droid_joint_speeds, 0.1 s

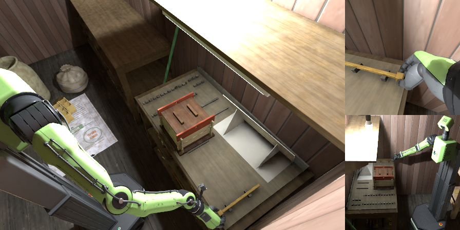R joints -6 46 47 -31 130, 321 -705 38, 51 -16 -85, -34 -94 -2, 16, tips 16 31 124, 24 63 125, 6 62 125, -10 38 59. Torso joints 898. Base. Camera 89 -719 1054, 42 43 -80, 64 -77 -8

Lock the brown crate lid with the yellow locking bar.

[-0.37, 0.21, 0.56, -0.30, 0.34, 0.99, 0.000, 0.000, 0.000, 0.000, 0.000, 0.000, 0.000, 0.000, 0.000, 0.000, 0.000, 0.000, 0.000, 0.000, 0.000, 0.00]
